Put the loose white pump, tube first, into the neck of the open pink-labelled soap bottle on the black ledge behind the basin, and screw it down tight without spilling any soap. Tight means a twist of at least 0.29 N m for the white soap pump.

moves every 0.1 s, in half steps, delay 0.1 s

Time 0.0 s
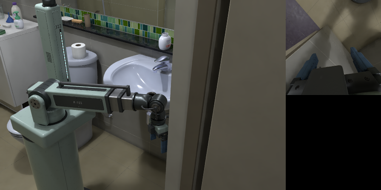C531 R517714503504600499456503590094e491660511

hold
R501488506500496498500
R504472511497490494500
R508446525494482491500
R511422537492472487500
R515404548489462486500
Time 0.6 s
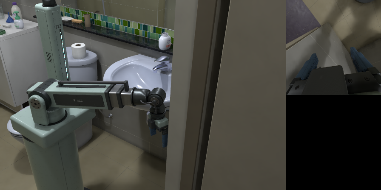C531 R518704507510599496446508584094e489652516

R517392560487454484500
R518394566485448484500
R518398570485444486500
R519406572484442489500
R519414572484442489500
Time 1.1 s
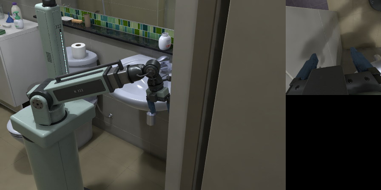C531 R522680522524597492420524554094e485635529

R519420574482442491500
R519426574483442493500
R519432574481442495500
R517438574481442497500
R517442574480442500500
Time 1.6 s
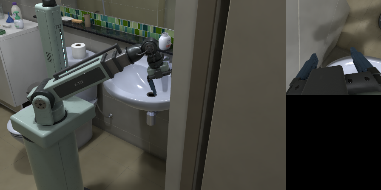C531 R527659543535593492406535498094e484617548

R517446574480442500500
R518450576480442500500
R516454576480442500500
R516456576480442502500
R515460574478442502500
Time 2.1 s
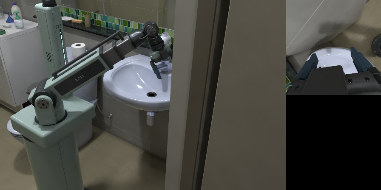C531 R530646562539592494421530446094e487607563

R517462574478444502500
R516466576478444502500
R516468576478444504500
R516470576478444504500
R516472578478444504500
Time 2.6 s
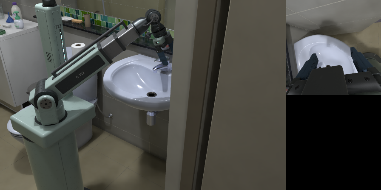C531 R534637582540591495458514410094e491598579

R516474578478444504500
R516476580476444504500
R516478576477446506500
R514480581477444506500
R515482583477442506500
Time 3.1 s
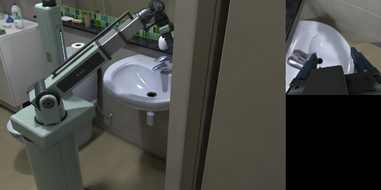C531 R538631602539592495506492400094e496592597

R516486580477444506500
R517488582477446506500
R517488584477446506500
R515490587477444508500
R517492586477444508500
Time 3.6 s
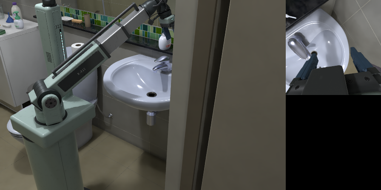C531 R541628624536593494553474419094e502588617

R516494589477444508500
R516496593475444508500
R519500594475444510500
R519502598475444510500
R519504598477446510500
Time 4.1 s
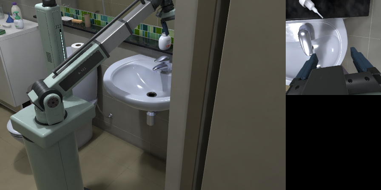C531 R545627645533594491583467456094e508586635

R521510606477446510500
R522514612478446512500
R520516614480454512500
R522522612484464511500
R518520590491478508500
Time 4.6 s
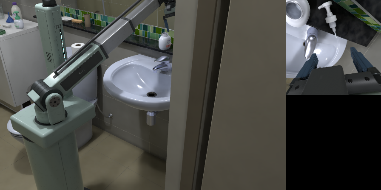C531 R550631675528595485596472506094e517587669

R512518567497490505500
R507510537
R503504516500500500500
hold
hold
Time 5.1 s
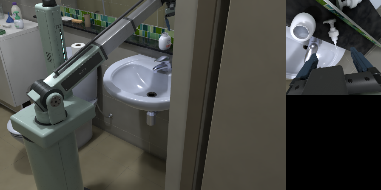C531 R552634685527595485596474511094e520589678

R505518503500500500496
R514540508500500500486
R522570512500500502500
R531590515502500502477
R533604516
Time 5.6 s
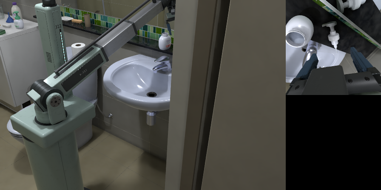C531 R556646687526595485596475511084e524600680

R533602513500500502486
R527586505
R520564498
R511544494
R509534494
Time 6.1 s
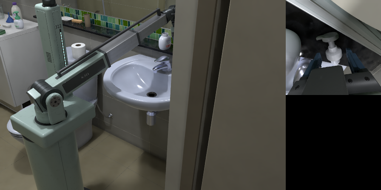C531 R562666688525596485597476511070e530618681

R506516497
R502506500
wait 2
R500500500500500500460
R500500500500500500460
R500500500500500500460
hold
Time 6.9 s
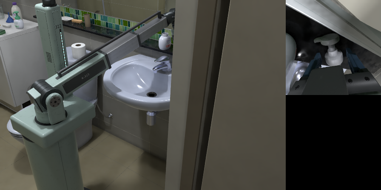C531 R563669688525596485596476511070e530620680

R500500500500500500460
R500500500500500500460
R500500500500500500460
R500500500500500500490
R500500500500500500490
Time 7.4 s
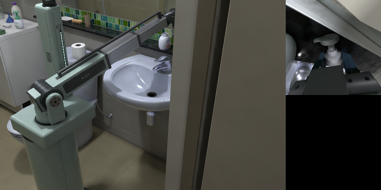C531 R563669688525596485596476511048e530620680

R500500500500500500490
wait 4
R495484495
R490466490502502498500
R483444485510506488500
R479434483520512476500
R478428488529518468500
R479426494534522464500
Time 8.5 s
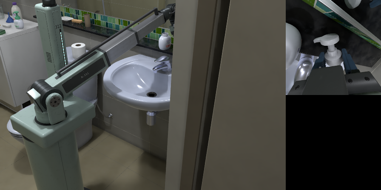C531 R560659685532594491595468505048e524612675

R480430500536524463500
R478436502539524467500
R479444508541522468500
R479446510543520470500
R480452512542516472500
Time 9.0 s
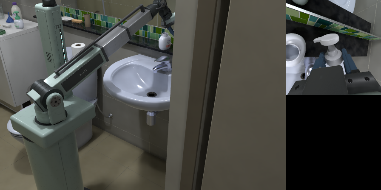C531 R554640685561578513577445468048e500605661

R484458511539514477500
R488470510531510482500
R491480508523508490500
R494490503
R498496502504500497500
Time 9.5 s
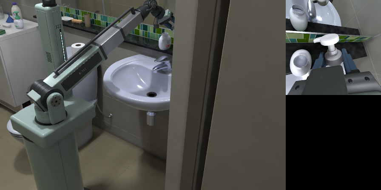C531 R550632688574563525564446445048e492605657

hold
hold
R496494503508502497500
R491486506517504493500
R484474511530506489500
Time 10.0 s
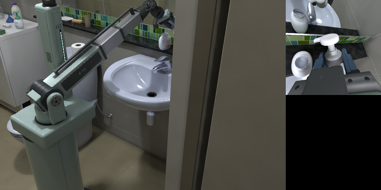C531 R550631688575560527563447443048e490606656

R481466518542508484500
R476462523552508483500
R474464525558506484500
R470466528560502485500
R469470530559498488500
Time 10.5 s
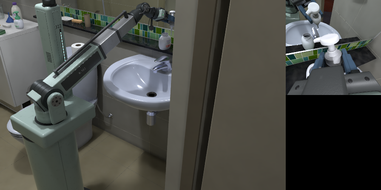C531 R545623692583538541554465423048e481611652

R467478532555494492500
R471490530546492494500
R476510525532492496500
R483528517518494499500
R490542510
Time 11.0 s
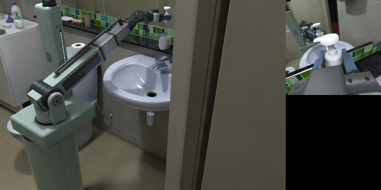C531 R537619700582512555556497417048e474621651

R496550503
R500554500
R500554500
R500548500
R500542500
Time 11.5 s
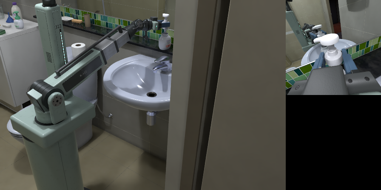C531 R536633701582510557557500418048e473635650

R500524500
R500510500
hold
hold
hold
R500504500
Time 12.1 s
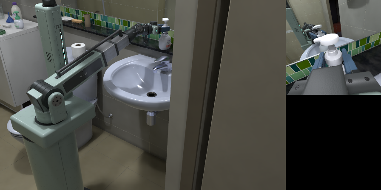C531 R536637701582511557557500418048e473637650

R500510500
R500512498
R500512498
R500512500
R500512500
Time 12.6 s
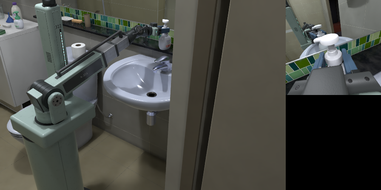C531 R536640701582511557557500418048e473640650

R500510500
R500510500
R500510500
R500508500
hold
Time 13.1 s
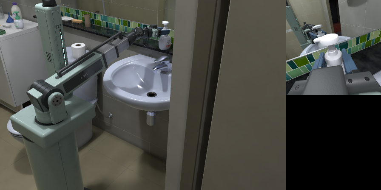C531 R536642701582511557557500418048e473642650

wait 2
R500502500
hold
R500504500
hold
R500504500
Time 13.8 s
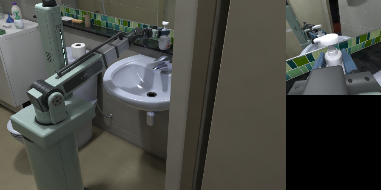C531 R536643701582511557557500418048e473642650

hold
R500502500
R500502500
hold
R500502500
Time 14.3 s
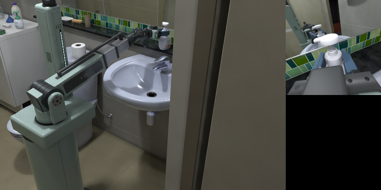C531 R536644701582511557557500418048e473643650

R500502500
R500502500
R500502500
R500502500
R500502500
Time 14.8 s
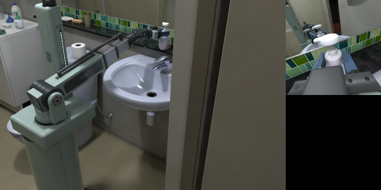C531 R536645701582511557557500418048e473644650

R500502500
R500502500
R500502500
R500502500
R500504500
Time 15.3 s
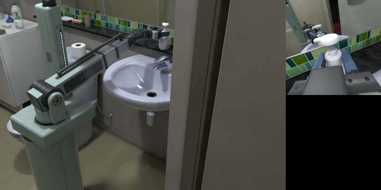C531 R536645701582511557557500418048e473644650

hold
R500504500
hold
R500502500
hold
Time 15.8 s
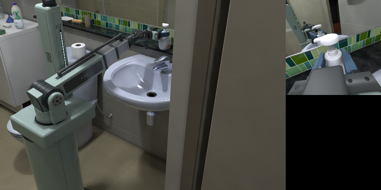C531 R536646701582511557557500418048e473645650

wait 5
R500500500500500500540
R500500500500500500540
R500500500500500500540
R500500500500500500540
R500500500500500500540
R500500500500500500540
R500500500500500500540
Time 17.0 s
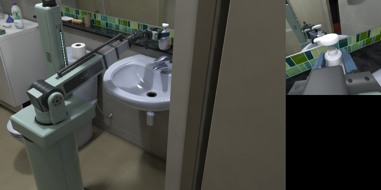C531 R536646701582511557557500418048e473645650

R500500500500500500540
R500500500500500500540
R500500500500500500535
hold
hold
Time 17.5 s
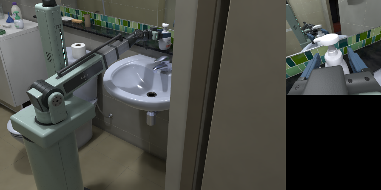C531 R536646701582511557557500418086e473645650

hold
hold
hold
R500500500497496505500
R498500498492492512500
R497500496485484519500
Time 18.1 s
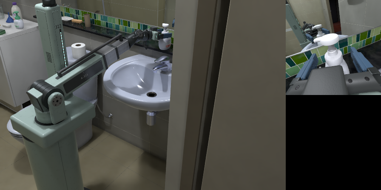C531 R536646701580513558558500419094e474643649

R495500497480480524500
R495500497474474527500
R491498497469468532500
R493498497467462530500
R494498499466456526500
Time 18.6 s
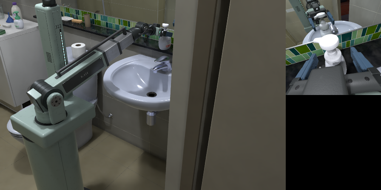C531 R535646700564539566572499431094e481631645

R498498498467452522500
R500496498465452520500
R500498498464452516500
R500500498466452512500
R500500500467450508500
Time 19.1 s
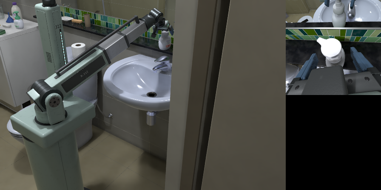C531 R534645699523571566595498470094e505612647

R500502502464450504500
R500502502466450502500
R500502502465448500500
R502502500467448500500
R502502500469450495500
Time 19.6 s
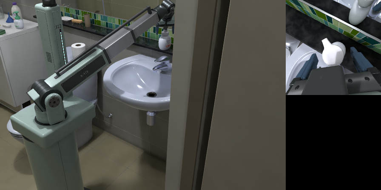C531 R534646699495589546599497515094e520603660

R500504500470450491500
R498506500473446486500
R500506500475446484500
R500506500477448484500
R498504502476448482500
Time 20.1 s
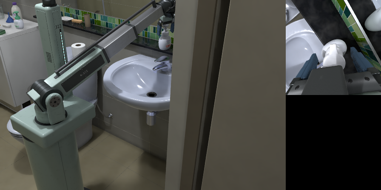C531 R534647699490597521584497555094e523600671

R500504500479450483500
R502502500481458485500
R502504502486470490500
R500502500493482493500
R500500500497490496500
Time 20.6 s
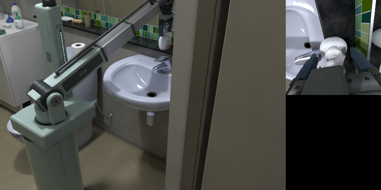C531 R534648699499600501554500584094e518599683

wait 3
R500500500500500500460
R500500500500500500460
R500500500500500500460
hold
R500500500500500500460
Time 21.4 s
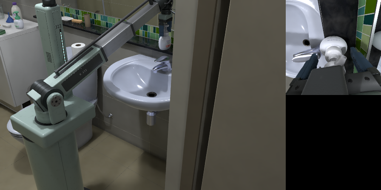C531 R534648699500600501552500585085e518599683

R500500500500500500460
R500500500500500500460
R500500500500500500460
R500500500500500500460
R500500500500500500490
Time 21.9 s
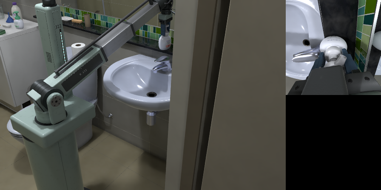C531 R534648699500600501552500585047e518599683

R500500500500500500490
R500500500500500500490
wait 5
R500510500
R500516500500506500500
R500518500500528500500
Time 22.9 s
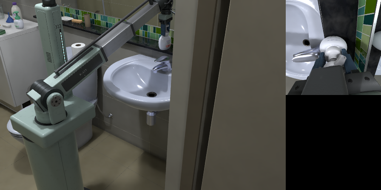C531 R534648699500600500553500585047e518599683

R500520500500554500500
R500520500500584500500
R500520500500598500500
R500520500500582500500
R500520500500558500500
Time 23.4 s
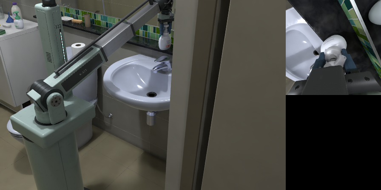C531 R534648700500600500591500541047e518599683

R500518500500544500500
R500518500500538500500
R500518500500538500500
R500520500500544500500
R500520500500568500500
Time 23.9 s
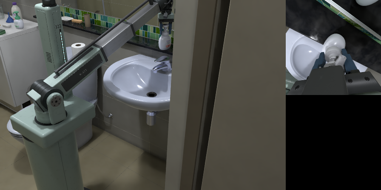C531 R534648700500600500600500505047e518599683

R500520500500596500500
R498520500500612500500
R498520500500610502500
R498520500500584502500
R498520500500558500500
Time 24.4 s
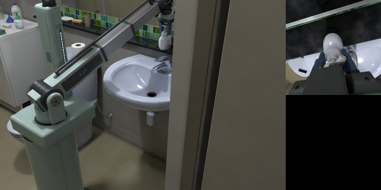C531 R534648699500600500568500426047e518599683

R498518500500544500500
R498518500500540502500
R498518500500540502500
R498518500500542502500
R498520500500568502500
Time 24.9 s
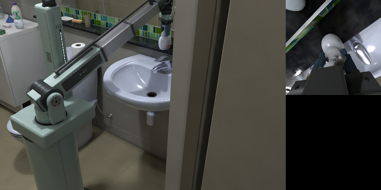C531 R534648699500600500540500409047e518599683

R498520500500594502500
R498520500500610502500
R498520500500616502500
R498520500500616502500
R498520500500614502500
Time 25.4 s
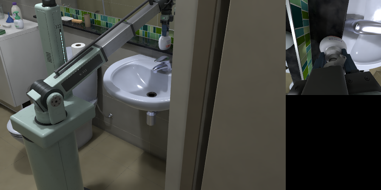C531 R534648699500600500457500410047e518599683

R498520500500596500500
R498520500500578500500
R498518500500546502500
hold
hold
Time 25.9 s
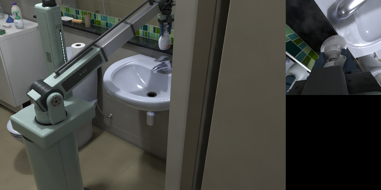C531 R534648699500600500411500454047e518600683

hold
R498510500
R498502500500500500540
R498500500500500500540
R498500500500500500540
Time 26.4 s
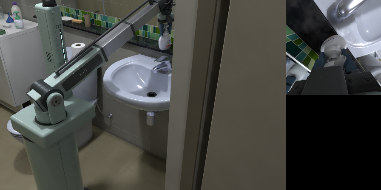C531 R534648699500600500411500454048e518599683

R500500500500500502540
R500500500500500502537
hold
hold
hold
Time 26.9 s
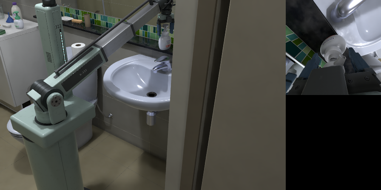C531 R534648699499600500411500454093e518600683

hold
hold
R500500500500496500500
R500500500500472500500
R500500500502442500500
R500500500502412500500
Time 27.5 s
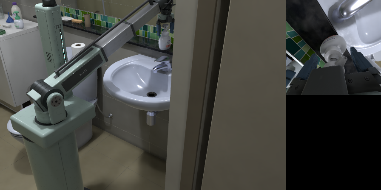C531 R534648699499600500422500437094e518600683

R500500500500394498500
R500500500500384498500
R500500500500384500500
R500500500500384500500
R500500502500382500500
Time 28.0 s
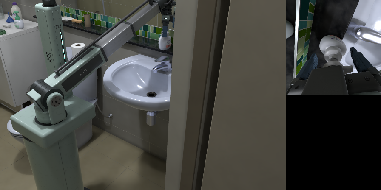C531 R534648699500600500510500400094e518600683

R500500500500382500500
R500500500500380500500
R500500500500384500500
R500500500500384500500
R500500500500384500500
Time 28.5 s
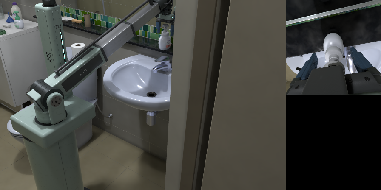C531 R534648699500600500591501458094e518599683

R500500500500384500500
R500500500500388500468
R500500500500406500500
R500500500500434500460
R500500500500466500460
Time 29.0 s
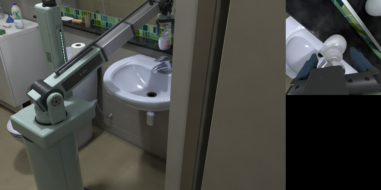C531 R534648699499600500591500541094e518599683

R500500500500490498460
R500500500500500498460
R500500500500500500460
R500500500500500500460
R500500500500500500460
